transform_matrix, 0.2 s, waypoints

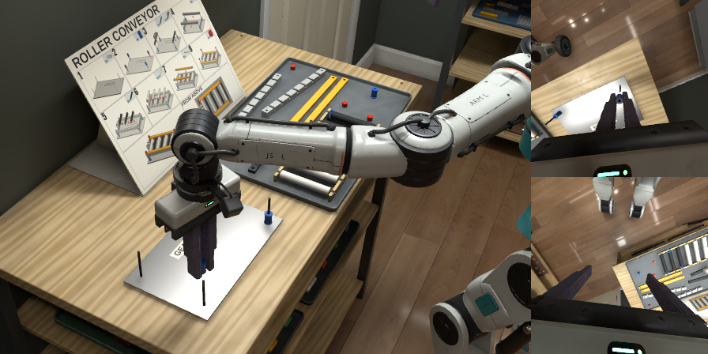R 439 33 1103, 0 0 -100, 0 100 0, 128. L 146 801 917, 1 -1 -100, -26 97 -1, 15. Base. Camera -530 1118 1732, 65 -41 -64, -51 -86 4
right matrix: -1.000 0.000 0.000 0.439 0.000 1.000 0.000 0.033 0.000 0.000 -1.000 1.103; gripper: 0.128
left matrix: -0.966 -0.259 0.005 0.146 -0.259 0.966 -0.008 0.801 -0.003 -0.009 -1.000 0.917; gripper: 0.015
base: 0.000 0.000 0.000

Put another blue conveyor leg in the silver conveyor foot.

left matrix: -0.966 -0.259 0.003 0.146 -0.259 0.966 0.002 0.805 -0.003 0.001 -1.000 0.917; gripper: 0.000
